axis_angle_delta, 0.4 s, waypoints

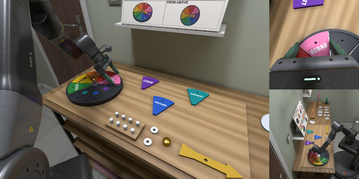R 385 479 49, 45 -27 -85, -55 -84 -2, 94. Base. Camera 241 -153 444, 30 73 -61, 91 -41 -5

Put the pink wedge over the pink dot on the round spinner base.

position: -0.1 0.0 0.0; gripper: 10.9
base: 0.0 0.0 0.0
